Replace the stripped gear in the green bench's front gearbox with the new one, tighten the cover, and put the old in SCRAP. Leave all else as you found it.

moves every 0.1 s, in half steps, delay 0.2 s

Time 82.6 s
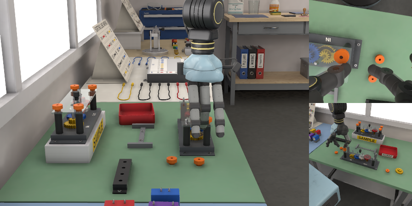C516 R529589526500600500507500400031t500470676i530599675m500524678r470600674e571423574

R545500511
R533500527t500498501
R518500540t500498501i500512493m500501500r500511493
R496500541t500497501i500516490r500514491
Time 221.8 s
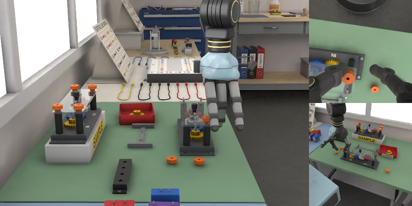C516 R540589530500600500506500400040t500464677i530625657m500528678r470625657e576418572

R458500473t500506499
R443500484
R434500500
R459500525
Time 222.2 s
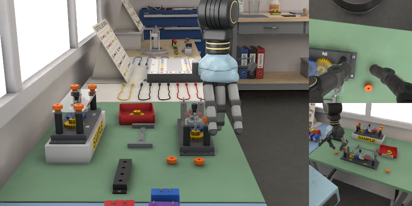C516 R536589523500600500505500400032t500472675i530625657m500528678r470625657e573419568

R479498539t500497501
R498500542
R517502539t500496501
R532500528t500495501e518490515
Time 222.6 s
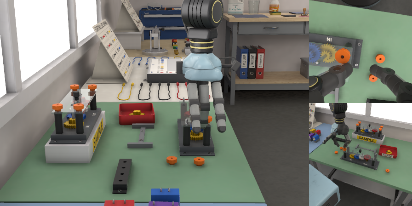C516 R528588527500600500506500400031t500473675i530625657m500528678r470625657e571422573

R540500519t500495501e516488507
R541500504e513488495
R537500493e512486484
R535500480t500503499
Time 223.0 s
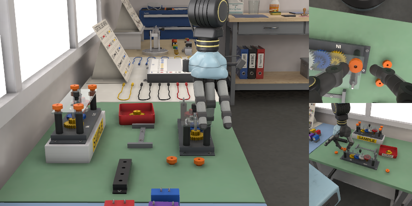C516 R533589533500600500507500400038t500466676i530625657m500528678r470625657e574420576

R527500471t500504499
R511500462t500505499
R489500460t500506499
R473500465t500506499
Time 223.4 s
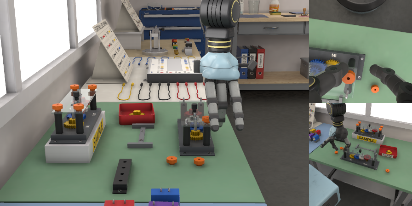C516 R540589530500600500507500400039t500465676i530625657m500528678r470625657e576418572

R459498472t500505499
R442500482t500505499
R441500501
R461500524
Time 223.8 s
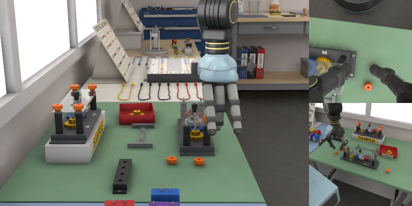C516 R536588523500600500505500400031t500473675i530625657m500528678r470625657e573420569

R479498539t500498501
R498500542t500497501
R517502539t500496501
R531500526t500495501
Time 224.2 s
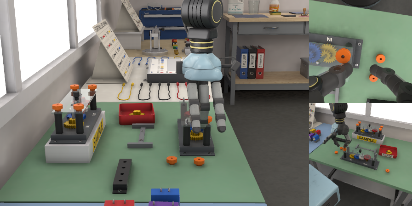C516 R528589528500600500506500400031t500473675i530625657m500528678r470625657e571422574

R541500516
R543500503
R539500492
R534502479t500503500
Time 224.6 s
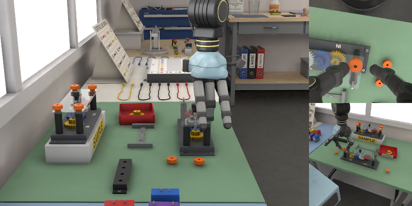C516 R534588533500600500507500400038t500466676i530625657m500528678r470625657e575420576

R526500469
R509500463t500505499
R491500459t500506499
R472500463t500507498e479516496
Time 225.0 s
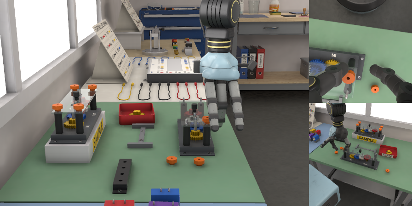C516 R540589530500600500507500400039t500465677i530625657m500528678r470625657e576418571

R459498472t500506499
R443498484t500506499
R444500502
R463500523t500498500
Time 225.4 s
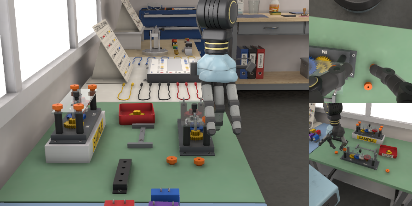C516 R537589523500600500505500400032t500473675i530625657m500528678r470625657e573420569

R479500537t500497500
R499500539t500496500
R516500537t500495501
R532500528
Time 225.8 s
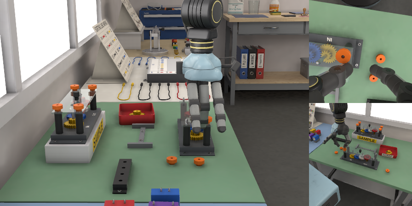C516 R528589528500600500507500400031t500474675i530625657m500528678r470625657e571423574

R538500518t500495502
R529502507
hold
Rt500502500
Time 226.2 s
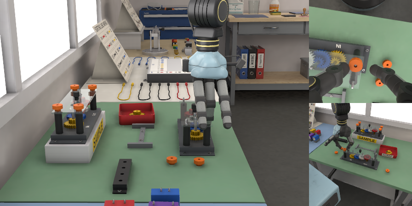C516 R533588533500600500507500400038t500466676i530625657m500528678r470625657e575420576

Rt500504499
R503500498
R516502496t500505499
R527502492t500506499
R532502480
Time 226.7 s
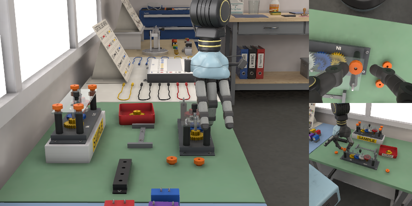C516 R534589533500600500507500400039t500466677i530625657m500528678r470625657e575420576

R526500469t500507498
R510500460
R491498459t500507498
R473498465
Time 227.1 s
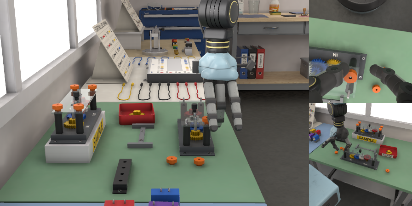C516 R540589530500600500506500400038t500467677i530625657m500528678r470625657e576418572

R462500473
R448500485t500501500
R451500502t500497501
R463498523t500496501
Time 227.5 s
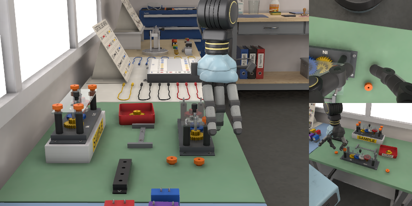C516 R536589523500600500506500400029t500475674i530625657m500528678r470625657e573420568

R479498539t500496501
R500500541e510500534
R519502538t500496501e515494523
R530502529
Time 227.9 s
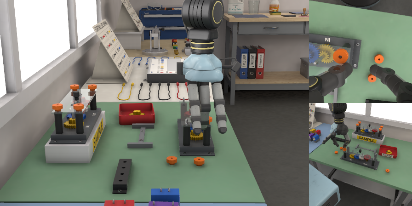C516 R528589527500600500507500400032t500473675i530625657m500528678r470625657e571422573

R539502517t500497501
R540500503
R539500492
R535500480
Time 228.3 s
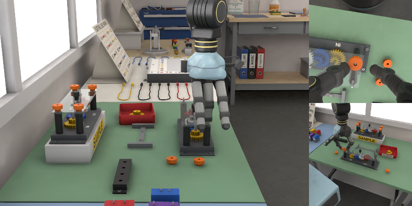C516 R533589533500600500507500400038t500467676i530625657m500528678r470625657e574421576

R526500469t500504499
R510498460t500505499
R491498459t500506499
R474500462t500507499
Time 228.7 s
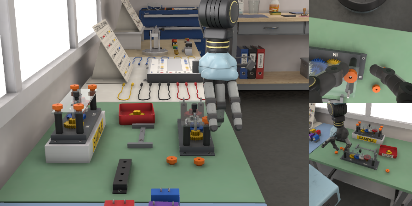C516 R539589531500600500507500400039t500466677i530625657m500528678r470625657e576418572

R456500467
R445500483
R449500503
R461498524t500497500
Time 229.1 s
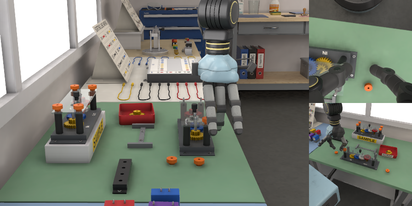C516 R536589523500600500506500400031t500474675i530625657m500528678r470625657e573420568

R471500539
R491500549t500497500
R509500550500498500500
R530500541500488500500
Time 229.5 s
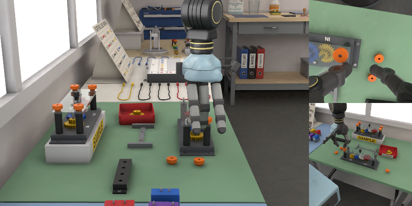C516 R528589526500600500507500400032t500472676i530625657m500528678r470625657e571423574

R541504528500470500500
R529502516500440500500e512504537
R512498505500414500500e503516551
R501498502500404500500e499524556
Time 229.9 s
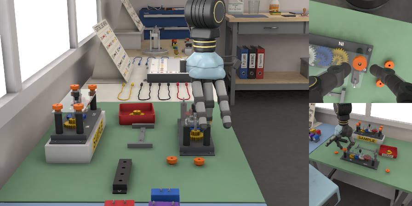C516 R532589535500600500517500401035t500470676i530625657m500528678r470625657e574422579

R500498500500402500500
R501498497500404500500
R500498500500406500500
R500500500498408501500e497530548
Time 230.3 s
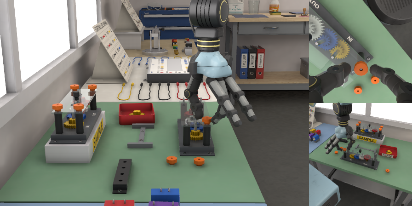C516 R534589536500600500567500426035t500470676i530625657m500528678r470625657e575426590

R500502500498410501500
R500504500498410501500
R499504498501408502500e496534541
R500504500501410502500
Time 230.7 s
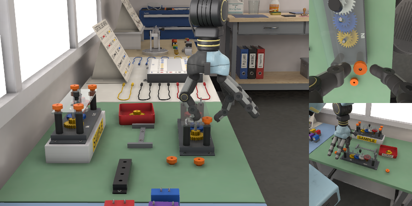C516 R534589536500600500600499493035t500470676i530625657m500528678r470625657e574432599

R500502500500438500500
R500500500500474500500
hold
hold
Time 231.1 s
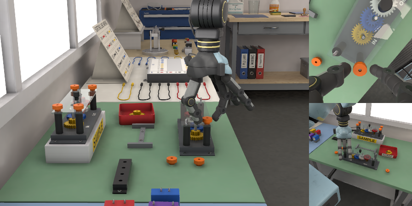C516 R534589536500600500588500548035t500470676i530625657m500528678r470625657e573438607

hold
Rt500504500m500496500
R502502499
Rt500504500m500496500
Rt500504500m500496500
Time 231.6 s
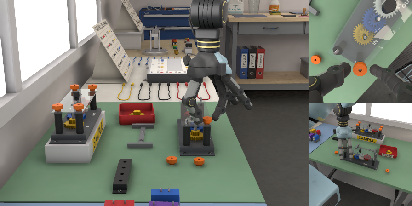C516 R534589536500600500585500552034t500470676i530625657m500527678r470625657e573438607

Rt500504500m500496500
Rt500499500m500496500
Rt500502499m500497499
Rt500512496i500495504m500482493r500496504
Rt500522491i500493506m500469485r500493506
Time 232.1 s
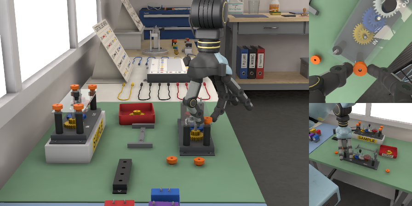C516 R534590536500600500586500552025t500474676i530625657m500522678r470625657e573438607

R500500500500502500500t500526489i500493506m500463481r500493506
R500498500500528500500i500492506r500492506
R500498500500564500500t500525489i500492506r500492506
R500498500500586500500i500492506r500492506e503472469
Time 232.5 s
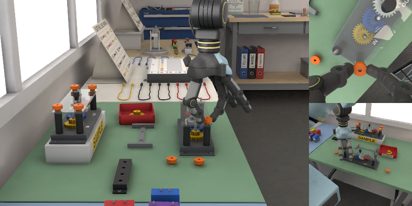C516 R534590536500600500587500550020t500476675i530618662m500520677r470618662e573438607

R501498502500592500500i500492505r500492505
R501498502500592500500i500492505r500492505
R500498500500592500500i500492505r500493504
R500498500500592500500i500492505r500493504e504472459
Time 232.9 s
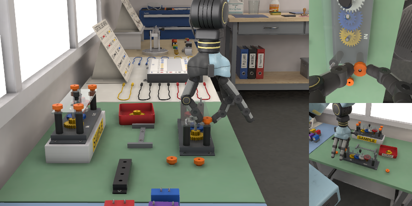C516 R534590536500600500600500491020t500476675i530608669m500520677r470608670e573433600

R501498502500592500500i500492504r500494503
R501498502500592500500
R500498500502592499500r500496502
R500498500502580499500i500497501r500496502
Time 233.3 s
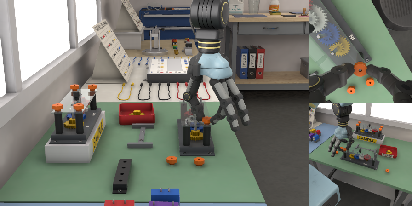C516 R534590536500600500573500431020t500477675i530599675m500520677r470600674e574427591

R500498500500560500500
R501498502500548500500
R501498502500544500500
R500498500500544500500e502492483
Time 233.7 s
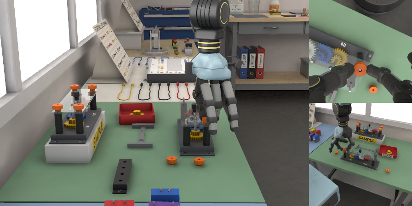C516 R534590536500600500528500404020t500477675i530595676m500520677r470596676e574423582

R500498500500544500500
R501498502500544500500
R500498500502544499500
R500498500502546499500
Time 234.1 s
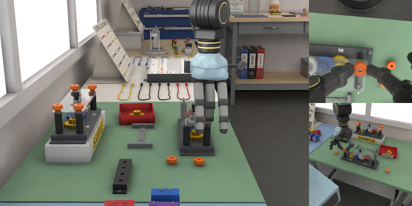C516 R534590536500600499497499400020t500477675i530595676m500520677r470596676e575421578

R500498500500546500500
R500498500500536500500
R500498500500524500500
R500498500500518500500
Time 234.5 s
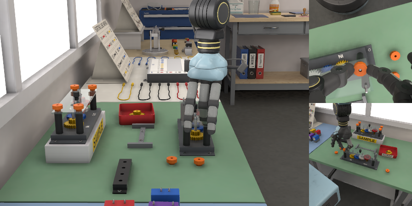C516 R534590535500600500466500406020t500477675i530595676m500520677r470596676e575419572

R500500500500494500500
hold
hold
hold
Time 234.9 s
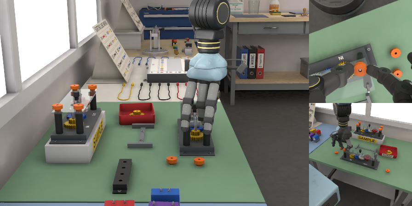C516 R534590535500600500463500407020t500477675i530595676m500520677r470596676e575419571

hold
Rt500514495m500479491r500499500
Rt500501500m500498500r500499500
Rt500499500m500501500r500501500
Rr500501500
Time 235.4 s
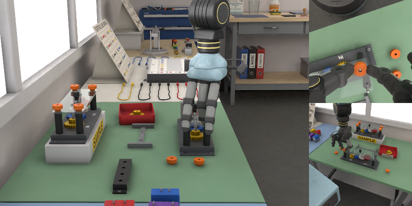C516 R534590536500600500463500407023t500475675i530595676m500521678r470595676e575419572

Rt500500499
Rt500499500m500500499
Rt500498500m500502500
Rt500498500m500502500
Rt500498500
Rt500498500
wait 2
R500478500
R496458497500498500500
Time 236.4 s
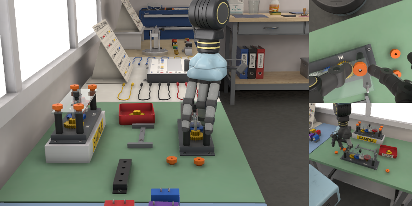C516 R534590535500600500463500407029t500472675i530595676m500524677r470596676e575419571

R478446480500488500500i500512494m500502500r500512494
R452452460500476500500i500520489r500517490
R427476440500464500500t500500501i500520488m500502501r500515491
R418504431500454500500i500516489r500511492
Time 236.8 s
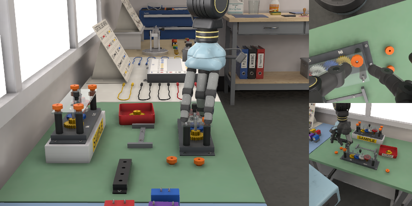C516 R531582533500600500468500405030t500471675i530601673m500525677r470603673e579416573

R418536431500450500500i500511491r500510492
R429558439500450500500i500508493r500508493
R450578455501456502500r500508493e419582490
R468586472499462503500e431576491
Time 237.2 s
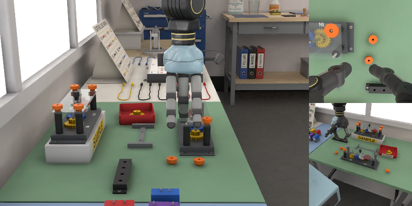C516 R515584519501600500500500400032t500471676i530621660m500527678r470618663e569424573

R484574488499474503500
R495552496499484503500
R500526500i500501500
Rt500499500
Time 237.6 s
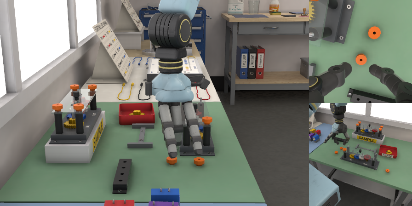C516 R508600514501600500524500403032t500471676i530624657m500527678r470624657e554440571

hold
R502498499500500500500
R500500500
hold
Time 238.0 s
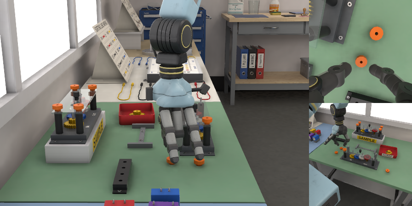C516 R509602514500600500526500403033t500471676i530625657m500527678r470624657e553442571

hold
hold
R502512499t500498500m500503500
R502524499
R502532499
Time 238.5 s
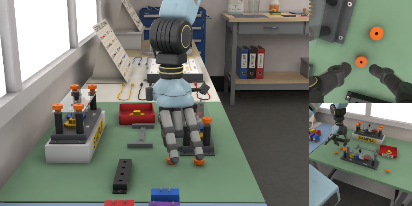C516 R508602514500600500526500403033t500470676i530625657m500527678r470624657e553442571

R500528500
R501522502
R500516500
R500510500
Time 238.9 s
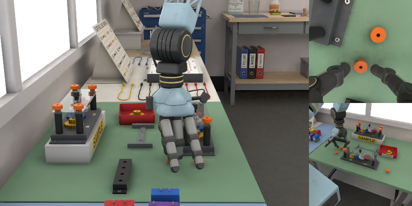C516 R509608514500600500526500403038t500469676i530625657m500529678r470624657e550445569

R500504500
hold
hold
Rt500504500m500496500
Rt500505500m500494500
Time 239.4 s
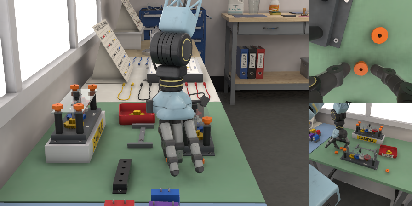C516 R509610514500600500526500403038t500469676i530625657m500530678r470624657e549447568

Rt500505500
Rt500505500m500494500
Rt500505500m500494500
Rt500505500m500494500
Rt500502499m500496498
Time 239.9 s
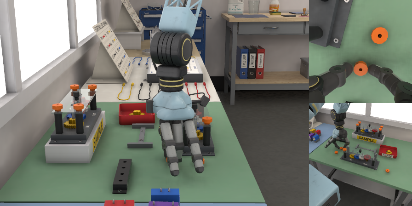C516 R509610514500600500526500403027t500474676i530625657m500524678r470624657e549447568

Rt500506497i500496503m500489495r500496504
Rt500510496i500493506m500483493r500493506
Rt500512496i500493506m500482494r500493506
R500490500500494500500i500492506m500483494r500492506
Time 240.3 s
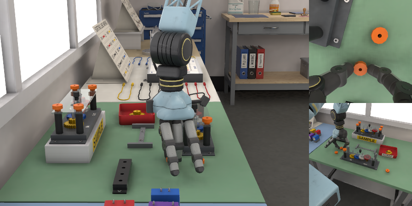C516 R509610514500600500526500403023t500475676i530624658m500521678r470624658e549447568

R500472500500484500500i500492506r500492506
R502452503500464500500i500492506r500492506
R503440505500438500500i500492505r500492505
R503436510500420500500i500492505r500492505e529486564
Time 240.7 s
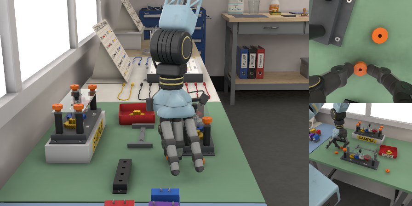C516 R509608514500600500529500404022t500476676i530615665m500521678r470615665e550445569

R505442513500414500500i500493504r500493504e526492568
R509448516500414500500i500492504r500493504e526496563
R511452519500416500500
R512456525499416498500i500494503r500496502
